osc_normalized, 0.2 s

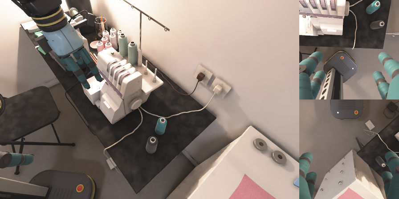R 347 27 487, 0 0 -100, 0 100 0, 112, tips 19 -66 131, 19 66 131, -19 66 131, -19 -66 131. L 343 349 415, 15 1 -99, 74 -66 11, 90, tips 19 55 133, 19 -51 135, -19 -51 135, -19 51 135. Camera 538 48 734, 1 58 -82, 99 8 7

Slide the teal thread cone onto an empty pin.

[0.000, 0.000, 0.000, 0.000, 0.000, 0.000, -1.00, 0.000, 0.000, 0.000, 0.000, 0.000, 0.000, 0.000, 0.000, 0.000, 0.000, 0.000, 0.000, 0.127, 0.019, -0.140, -0.093, -0.080, 0.396, -0.44, 0.000, -0.008, 0.001, 0.000, 0.013, -0.004, 0.000, 0.013, -0.005, 0.000, -0.013, -0.005]
